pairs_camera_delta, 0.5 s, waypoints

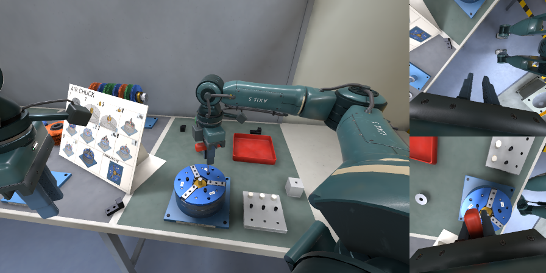R 12 63 559, -1 83 56, 32 53 -79, 17. L -248 105 301, 0 82 57, 37 53 -76, 22. Base. Head -37 34. Camera 516, 0 -82 -57

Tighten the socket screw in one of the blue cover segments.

R: position x=+0 y=-5 z=-3 rotation rx=+0.0 ry=-25.1 rz=-17.2 grip=-17 | L: position x=+0 y=+0 z=+0 | base forward=+0 left=+0 turn_left=+0.0
